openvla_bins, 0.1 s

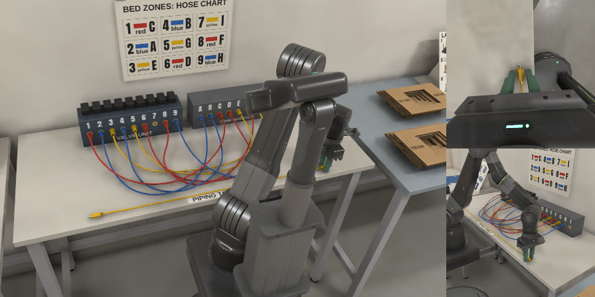R 369 65 1489, -6 76 65, 31 63 -71, 25. Base. Camera 1006, 6 -76 -65

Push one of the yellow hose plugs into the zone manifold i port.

128 128 128 128 128 128 0 128 128 128
